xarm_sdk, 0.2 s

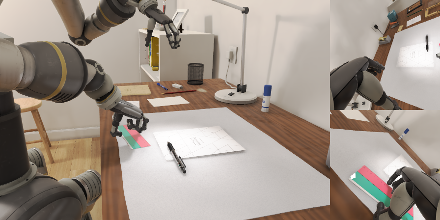R 393 171 20, -3 2 -100, 54 84 0, 27, tips 13 13 91, 13 69 91, 5 37 54, -8 34 50, -18 34 44. L 349 392 238, 0 0 -100, -100 0 0, 81, tips 13 10 103, 18 -89 104, 3 -89 105, -11 -90 102, -24 -88 86. Camera 826 -351 320, -50 81 -32, 85 53 0
right.set_servo_cartesian([392.8, 171.2, 19.5, 179.8, -2.0, 147.0])
right.set_gripper_position(288)
right.move_thumb(13.4, 13.0, 90.5)
right.move_index(12.8, 68.6, 91.3)
right.move_middle(5.2, 37.3, 54.0)
right.move_ring(-8.3, 34.1, 49.6)
right.move_little(-18.0, 33.8, 44.5)
left.set_servo_cartesian([349.0, 391.5, 238.5, -180.0, 0.0, -90.0])
left.set_gripper_position(850)
left.move_thumb(12.6, 10.3, 103.3)
left.move_index(17.7, -89.0, 104.3)
left.move_middle(3.4, -89.5, 105.3)
left.move_ring(-10.6, -90.1, 102.1)
left.move_little(-23.6, -87.9, 85.7)

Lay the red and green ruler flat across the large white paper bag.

right.set_servo_cartesian([394.6, 172.7, 22.0, 179.8, -2.0, 147.0])
right.set_gripper_position(130)
right.move_thumb(13.1, 16.6, 89.6)
right.move_index(13.1, 62.9, 90.2)
right.move_middle(5.2, 37.8, 53.8)
right.move_ring(-8.3, 34.6, 49.2)
right.move_little(-17.9, 34.3, 44.1)
left.set_servo_cartesian([349.0, 391.6, 238.3, -180.0, 0.0, -90.0])
